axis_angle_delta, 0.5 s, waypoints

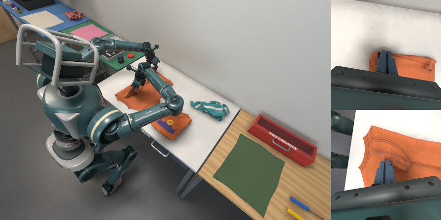R 381 -13 883, -16 33 -93, 89 45 0, 2. L 684 55 859, 41 -10 -91, -15 -99 4, 2. Base. Camera -128 -610 1690, 51 33 -80, 63 -77 9

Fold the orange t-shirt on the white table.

right position: -0.3 5.9 2.1; rotation: 0.33 0.16 -0.93 6.5; gripper: 0.0
left position: -0.1 2.9 1.0; rotation: 0.62 0.42 0.66 1.5; gripper: 0.1
